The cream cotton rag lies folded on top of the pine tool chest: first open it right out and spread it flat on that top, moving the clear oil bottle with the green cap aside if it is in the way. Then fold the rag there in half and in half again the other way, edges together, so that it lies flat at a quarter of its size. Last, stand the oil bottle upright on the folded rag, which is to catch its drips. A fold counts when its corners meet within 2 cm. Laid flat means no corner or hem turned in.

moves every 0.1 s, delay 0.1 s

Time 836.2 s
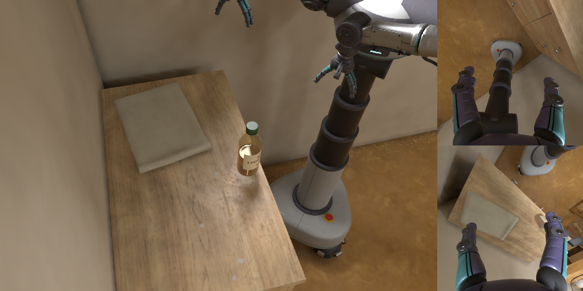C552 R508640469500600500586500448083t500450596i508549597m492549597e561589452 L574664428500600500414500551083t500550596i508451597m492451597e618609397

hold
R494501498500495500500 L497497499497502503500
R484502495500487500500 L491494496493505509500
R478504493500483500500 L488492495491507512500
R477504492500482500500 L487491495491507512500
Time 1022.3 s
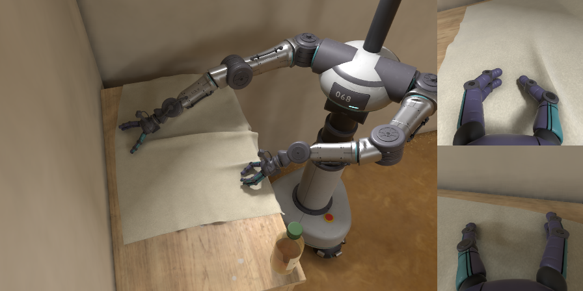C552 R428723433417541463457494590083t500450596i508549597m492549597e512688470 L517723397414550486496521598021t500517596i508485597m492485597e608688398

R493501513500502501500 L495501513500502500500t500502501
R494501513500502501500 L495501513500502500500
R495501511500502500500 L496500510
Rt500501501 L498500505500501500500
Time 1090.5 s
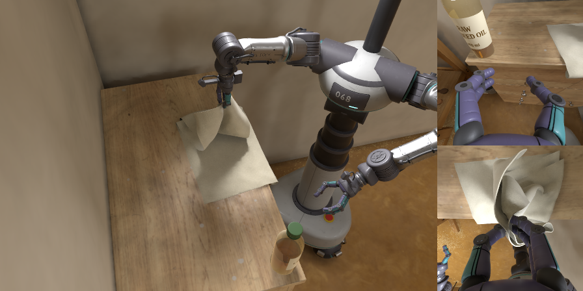C552 R502676424497600498468501595000t500495596i508503596m492503597e553648446 L564706366420550468471513595040t500527596i508475597m492474597e645655391

hold
hold
hold
hold
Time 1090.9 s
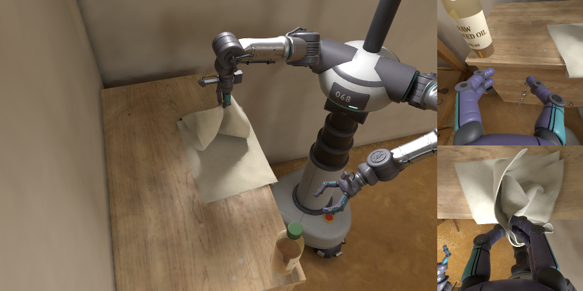C552 R502676424497600498468501595000t500495596i508503596m492503597e553648446 L564706366420550468471513595040t500527596i508475597m492474597e645655391

R500498500500507499500 L497495513506500504500t500503500i500496500m500497500
R500497500500515499500 L494491526513500509500t500507500i500492500m500493500
R500498501500518500500 L493489530515500511500t500509500i500490500m500491500
R500499501500518500500e500498502 L493489530515500510500
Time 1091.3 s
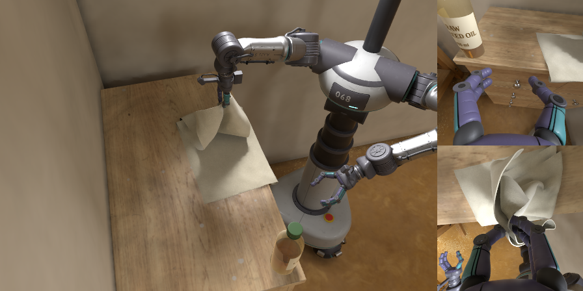C552 R502675424497600498482501598000t500495596i508503596m492503597e552648446 L563703373415546474470499595049t500531596i508470597m492470597e647656391

R500500500500518500500 L492490530516501510500
R500500500499518500500 L492490530516501511500
R500500500499518499500 L493490530515501511500
R500499501500518499500 L493490530515501510500
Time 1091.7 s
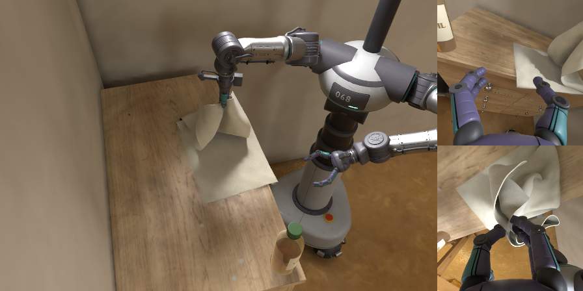C552 R502675424497600498510502600000t500495596i508503596m492503597e552648446 L559699387408537485473472592059t500536596i508465597m492465597e649661389

R500499501500518500500 L492490530515501510500
R500500500499518500500e501497502 L492490531515500511500
R500500500499518500500 L492490531514500510500
R500499501499518500500 L491490532512501509500
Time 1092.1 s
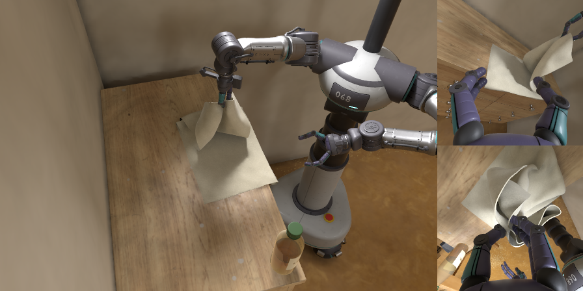C552 R502675424497600498537503593000t500496596i508503596m492503597e552648446 L556694400403525493480448583059t500536596i508465597m492465597e648669386

R500500500500518500500 L488490534509501506500
R500500500500518499500 L486489536505500503500
R500500500499518499500 L484488538502500502500
R500499501499517500500 L482488539
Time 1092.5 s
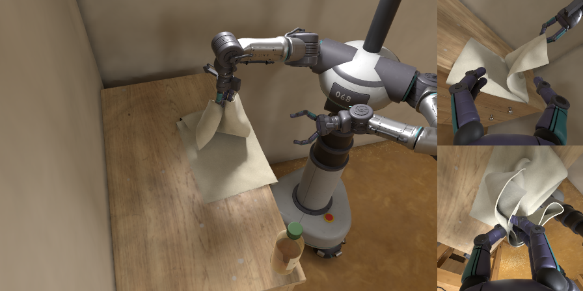C552 R502675424497600499561503579000t500496596i508503596m492503597e552649446 L550689416402518496485437576059t500536596i508465597m492465597e639671386

R501499501500510500500 L482489539
L484489536
R500500500 L490493522
L497498507
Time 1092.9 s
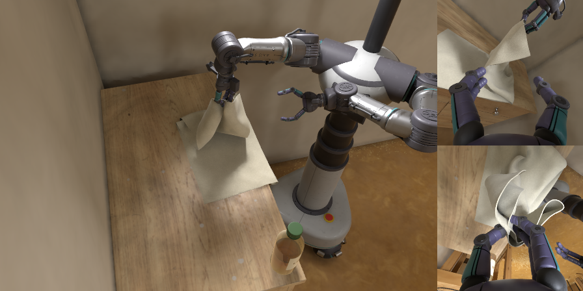C552 R502675424497600499571503571000t500496596i508503596m492503597e552649445 L543685432402517496486437576059t500536596i508465597m492465597e622666392

hold
hold
hold
hold
hold
